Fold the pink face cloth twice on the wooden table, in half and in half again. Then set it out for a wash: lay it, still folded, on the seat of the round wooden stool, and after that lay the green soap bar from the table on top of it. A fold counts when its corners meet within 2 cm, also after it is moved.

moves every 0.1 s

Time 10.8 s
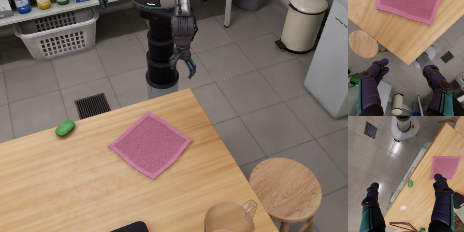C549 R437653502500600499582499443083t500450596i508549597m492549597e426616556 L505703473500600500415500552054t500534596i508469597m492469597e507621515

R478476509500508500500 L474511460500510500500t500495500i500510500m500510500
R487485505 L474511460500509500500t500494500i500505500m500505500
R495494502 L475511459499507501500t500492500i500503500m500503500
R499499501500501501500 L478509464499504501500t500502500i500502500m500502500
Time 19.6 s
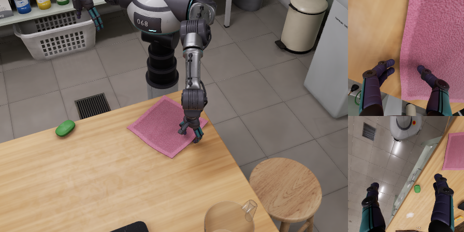C549 R432676504500600500578500438083t500450596i508549597m492549597e425643559 L513741439499600500422500562036t500524596i508477597m492477597e516678491

L500505501
L500505501
L500506500
L500500500
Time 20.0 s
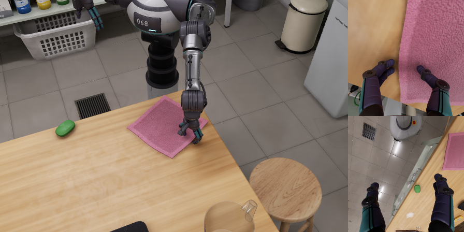C549 R432676504500600499578500438083t500450596i508549597m492549597e425643559 L513742439499600500422499562035t500523595i508477597m492477597e516678491

hold
hold
Lt500501500
hold
hold
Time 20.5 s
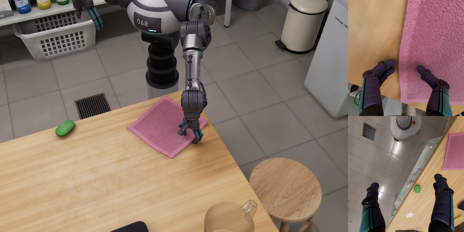C549 R432676504500600500578500438083t500450596i508549597m492549597e425643558 L513742439499600500422500562035t500523596i508477597m492477597e516678491

Lt500499500i500501500m500501500
Lt500496500i500505500m500505500
hold
Lt500496500i500505500m500505500
Lt500495500i500505500m500505500
